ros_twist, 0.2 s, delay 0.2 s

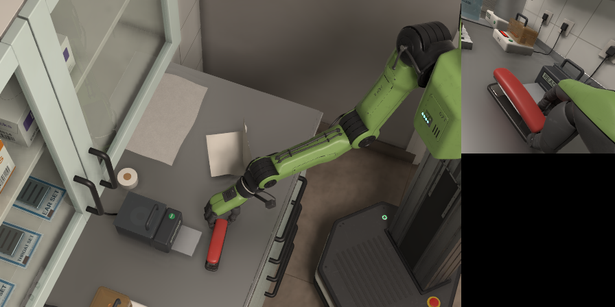R 608 -148 30, 16 11 -98, 98 -15 14, 25, tips 16 29 124, 21 74 125, 4 64 126, -12 63 122. Camera 927 642 2065, -19 -43 -88, -92 40 0

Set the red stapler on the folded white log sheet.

twist: {linear: {x: 0.005, y: 0.004, z: 0.001}, angular: {x: 0.00, y: 0.00, z: 0.00}}
gripper: {position: 0.037}
thumb: {thumb_x: 0.000, thumb_y: -0.031, thumb_z: 0.001}
index: {index_x: 0.000, index_y: 0.026, index_z: 0.000}
middle: {middle_x: -0.001, middle_y: 0.032, middle_z: 0.000}
ring: {ring_x: 0.000, ring_y: 0.032, ring_z: 0.000}
